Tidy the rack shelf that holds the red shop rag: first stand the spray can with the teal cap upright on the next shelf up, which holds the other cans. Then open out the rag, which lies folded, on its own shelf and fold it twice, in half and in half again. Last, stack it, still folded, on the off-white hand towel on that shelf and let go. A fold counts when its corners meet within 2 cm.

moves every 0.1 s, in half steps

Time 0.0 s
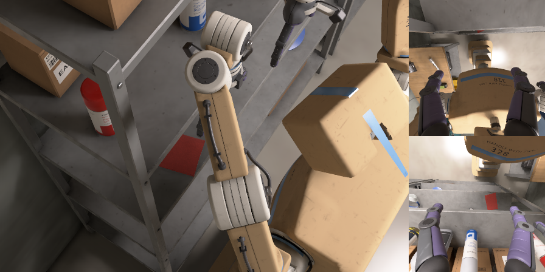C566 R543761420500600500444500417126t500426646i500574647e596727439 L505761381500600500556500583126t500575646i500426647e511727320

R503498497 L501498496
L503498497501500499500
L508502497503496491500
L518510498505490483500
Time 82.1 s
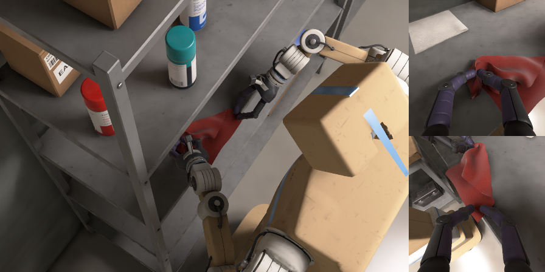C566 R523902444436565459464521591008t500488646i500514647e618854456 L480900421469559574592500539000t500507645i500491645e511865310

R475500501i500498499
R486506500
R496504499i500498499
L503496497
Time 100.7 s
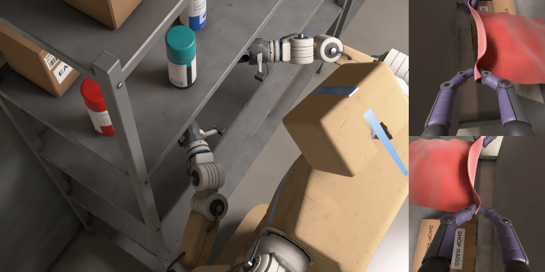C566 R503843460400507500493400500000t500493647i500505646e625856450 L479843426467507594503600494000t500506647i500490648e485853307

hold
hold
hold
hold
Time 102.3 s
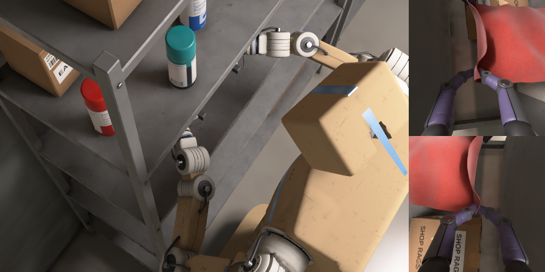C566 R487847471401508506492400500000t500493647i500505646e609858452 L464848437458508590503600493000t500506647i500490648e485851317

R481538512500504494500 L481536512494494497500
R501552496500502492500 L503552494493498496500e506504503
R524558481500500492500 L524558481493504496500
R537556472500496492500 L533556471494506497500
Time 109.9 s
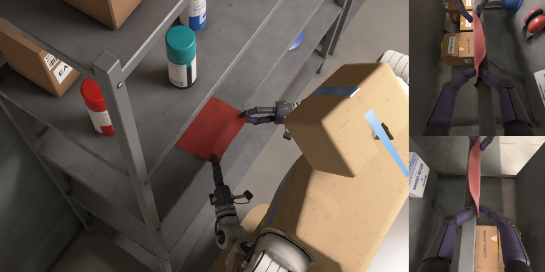C566 R527907443400502490498400500000t500495647i500511647e632860433 L505907408481501598500600499000t500509648i500492648e513866299

Rt500529481i500460473 Lt500476486i500534478
Lt500470482i500541471
Ri500463475 Lt500471482
Rt500528482
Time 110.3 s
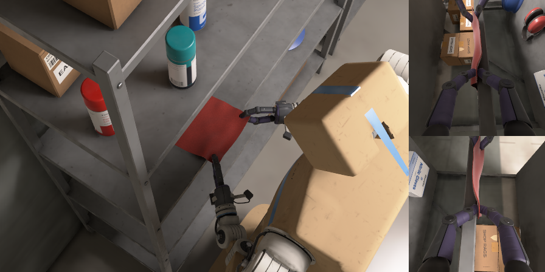C566 R527907443400502491498400500000t500497646i500508646e632861432 L505907408481501598500600499000t500508647i500493648e513866299

hold
Rt500525484i500464476
R503498500
R503498500
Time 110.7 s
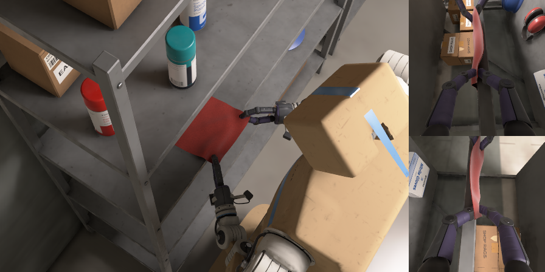C566 R527907443400502490498400500000t500498646i500508646e632860433 L505907408481501598500600499000t500508647i500493648e513866299

hold
Rt500526483
hold
hold
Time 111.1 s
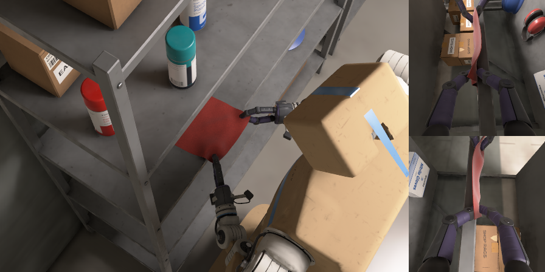C566 R527907443400502490498400500000t500498646i500508646e632860433 L504907408480501598500600499000t500508647i500493648e513866299

hold
L493498496
L497498497500500500500
hold
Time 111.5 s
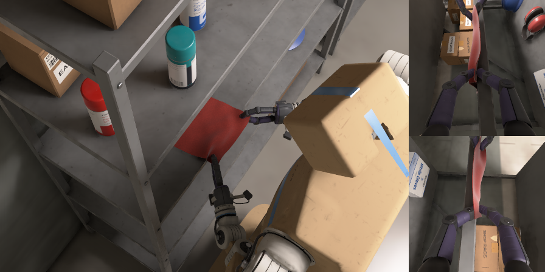C566 R527907443400502490498400500000t500498646i500508646e632860433 L504907408481501598500600499000t500507647i500493648e513866299

hold
hold
hold
hold
hold
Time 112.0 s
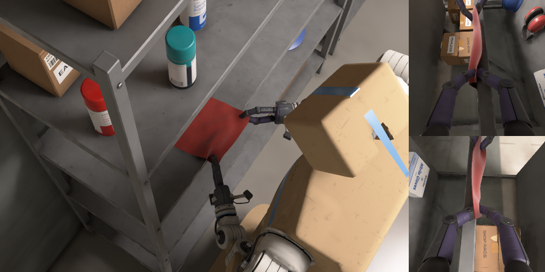C566 R527907443400502490498400500000t500498646i500508646e632860433 L504907408481501598500600499000t500507647i500493648e513866299

hold
hold
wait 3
R500464497501500499500 L497464500499500501500
R499430499501500496500 L493430502497500500500
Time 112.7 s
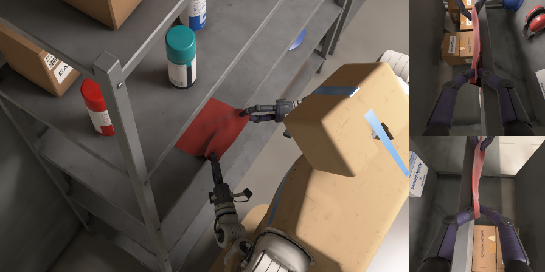C566 R527905444400502490498400499000t500498646i500508646e634860433 L504905409481502598500600498000t500507646i500493648e511865298

R499416499500500494500 L494416500496500499500
R497414500 L494416500496500499500
R494414503500500497500 L490412505497500500500
R489416506 L487414507e464484491
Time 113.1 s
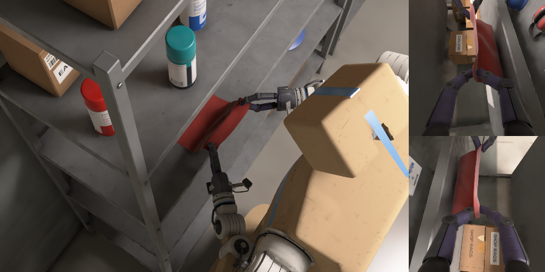C566 R526885444401507490493400499000t500498646i500508646e643855433 L502884410480506598501600494000t500507646i500493648e502862291

R486412509 L485412510500498500500e465486497
R485412507 L485412510e469488501
R485414507500500500500 L486416509500498500500e472488504
R487418507 L487418507
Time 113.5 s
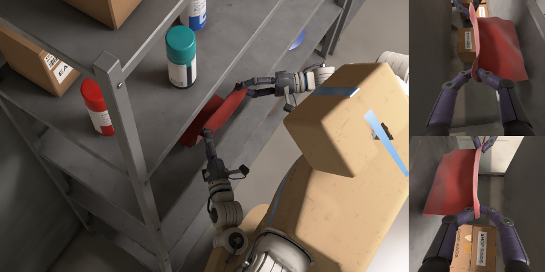C566 R522866447401507490493400500000t500498646i500508646e646852437 L498867412479507598501600493000t500507646i500493648e495859291

R489430506 L489432506499500499500
R492442503500500500500 L492442503
R493448502 L493448502
R494452503 L496452502500500500500
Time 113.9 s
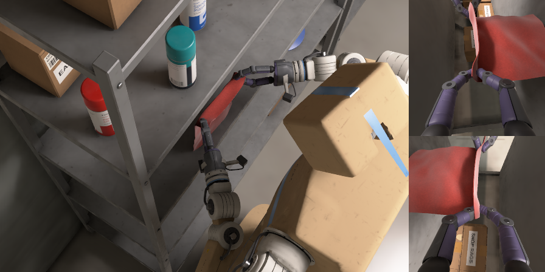C566 R521856448401508490492400500000t500498646i500508646e645850442 L496856413479508598502600492000t500507646i500493648e491857292

R496454502501500499500 L496454502
R496456502 L496456502
R497472500 L497472500500500500500
R500488497
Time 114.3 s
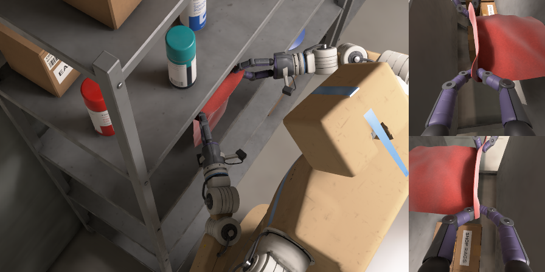C566 R520848449401509491491400499000t500498646i500508646e644849446 L495848414479509597502600492000t500507646i500493648e489856295

R501496496
hold
hold
hold
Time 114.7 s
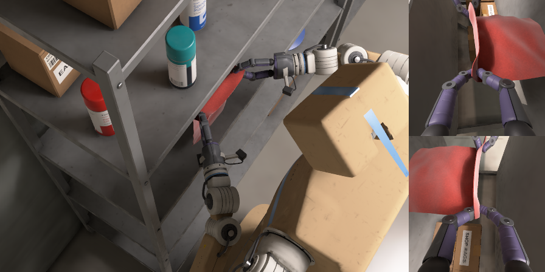C566 R520848449401508491492400499000t500498646i500508646e644849446 L495848414479508597502600492000t500507646i500493648e489856295

hold
R498496496
hold
hold
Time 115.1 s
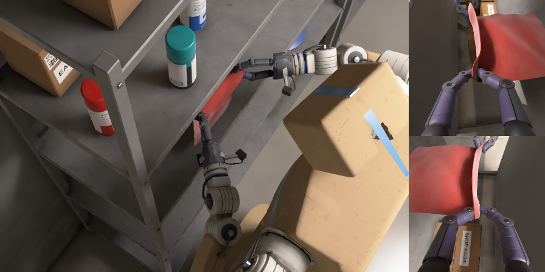C566 R519848449401508491492400499000t500498646i500508646e644849446 L495848414479508597502600492000t500507646i500493648e489856295

hold
hold
hold
hold
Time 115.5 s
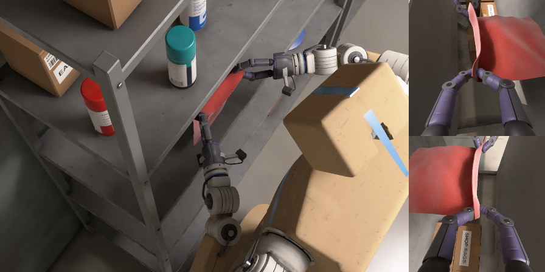C566 R519848449401508491492400499000t500498646i500508646e644849446 L495848414479508597502600492000t500507646i500493648e489856295

hold
hold
hold
hold
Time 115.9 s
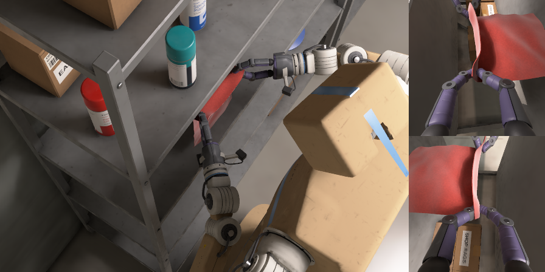C566 R519848449401508491492400499000t500498646i500508646e644849446 L495848414479508597502600492000t500507646i500493648e489856295

hold
hold
hold
hold
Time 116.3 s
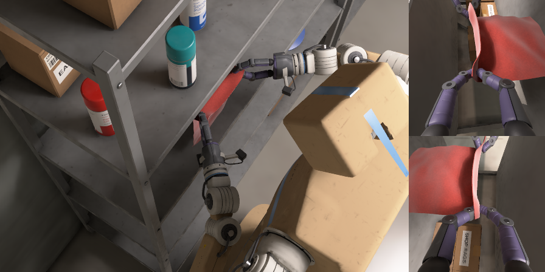C566 R519848449401508491492400499000t500498646i500508646e644849446 L495848414479508597502600492000t500507646i500493648e489856295

hold
hold
hold
hold
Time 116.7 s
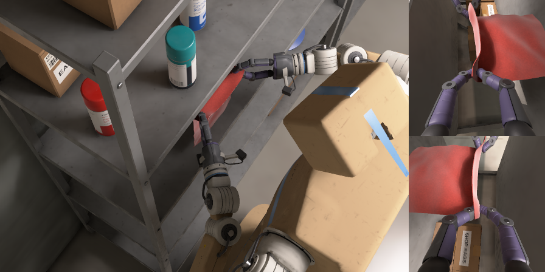C566 R519848449401508491492400499000t500498646i500508646e644849446 L495848414479508597502600492000t500507646i500493648e489856295

R510518493 L508516491
R517536488 L517536488
R517540485500498497500 L518544487
R511538491 L512542490497500500500
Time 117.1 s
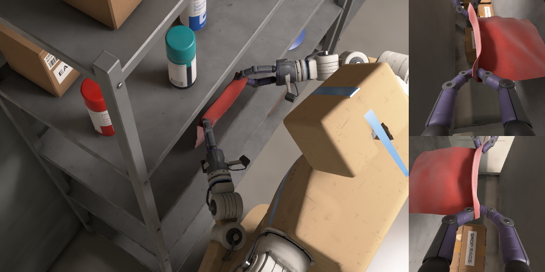C566 R522855447401509490491400499000t500498646i500508646e646849443 L498856412479509597502600492000t500507646i500493648e492858292

R497532500500500497500 L499536499e497498500
R485526507500502497500 L487528507496500499500
R476524513501502496500 L478524515496498499500
R474520516501502493500 L474520516496496499500
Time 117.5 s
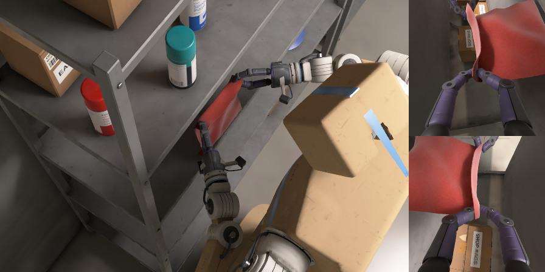C566 R519861449401511491489401499000t500498646i500508646e643852442 L496862414479511597502599489000t500507646i500493648e492857293

R472520518501502493500 L471520516493494499500
R471520519501502493500 L471522519491494497500
R468522519501502490500 L469524521491496497500
R468526519501504487500 L467524521490496499500
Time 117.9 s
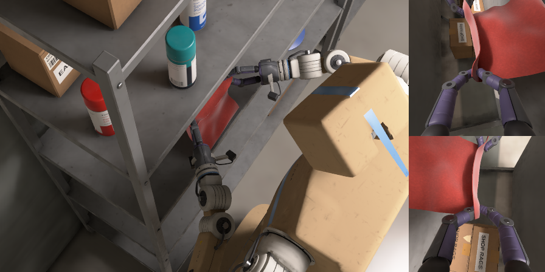C566 R511867454402518492482402498000t500498646i500508646e636854446 L488868420475518595504598483000t500507646i500493648e490857298

R468528519501504487500 L468526519489496497500
R471526519501502490500 L469528518490496496500
R471528516501502490500 L471530516490496496500
R474528516500502489500 L474530516489496497500
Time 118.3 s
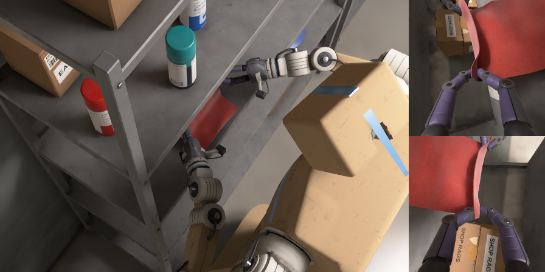C566 R505875459403526494474403498000t500498646i500508646e628856448 L481875424473525593507597476000t500507646i500493648e489856303

R475530515500504489500 L474530516489494497500
R475530515501504490500 L474532516490494496500
R475530515501502490500 L475530515491496497500
R476526513501502490500 L476526513491496497500
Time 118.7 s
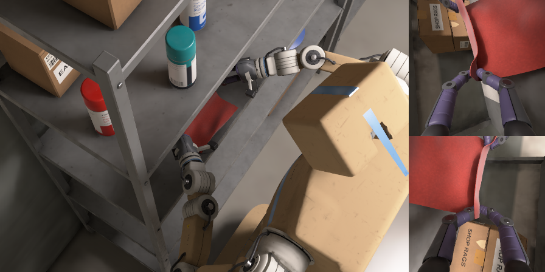C566 R499882463406533496468405499000t500498646i500508646e620857450 L475883428470532590510595469000t500507646i500493648e489856308

R485516507501502493500 L485518507
hold
hold
hold
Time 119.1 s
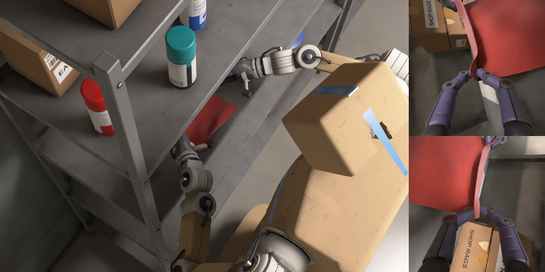C566 R498883463406535497466406499000t500498646i500508646e618857450 L474884429469534589511594468000t500507646i500493648e489855310

hold
hold
hold
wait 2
R515508490500500492500 L518506490489504497500e489492500
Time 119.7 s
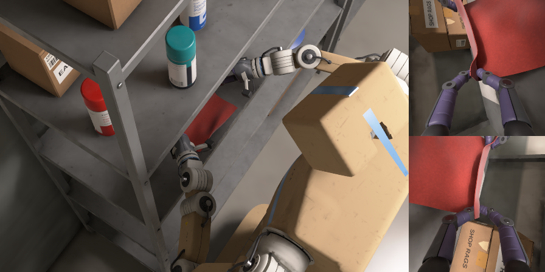C566 R498884464406535497465406499000t500498646i500508646e618857450 L474884429469534589511594468000t500507646i500493648e489855310

R528520482500498483500 L532518481479506494500e486490498
R532522478501496482500 L536522476477506492500
R532522478502498483500 L535524475481506493500
R532522475501498484500 L533526476483506495500
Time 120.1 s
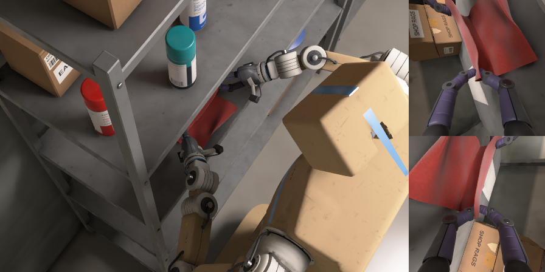C566 R504889460411546496454411498000t500498646i500509646e621856451 L481890425475548584514588454000t500507646i500493648e487854308

R532522475501496484500 L535528478483506495500
R532522478501496484500 L531528479484506496500
R531522479501498484500 L528526482484506496500
R526522481501498487500 L525524482487504496500
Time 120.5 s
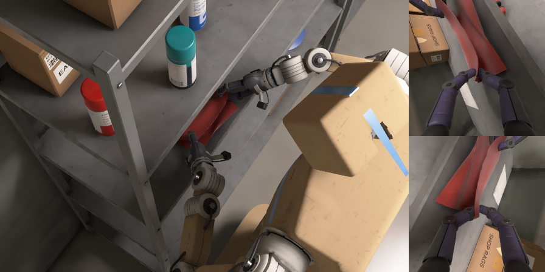C566 R512895455418557494443418496000t500498646i500509647e625855451 L488897421481560578514580442000t500507646i500492648e488855308

R524520481500498489500 L519518485490502496500
R524520481500498489500 L512510490
R519514483501500490500 L506502494497500500500
R511506488501500493500
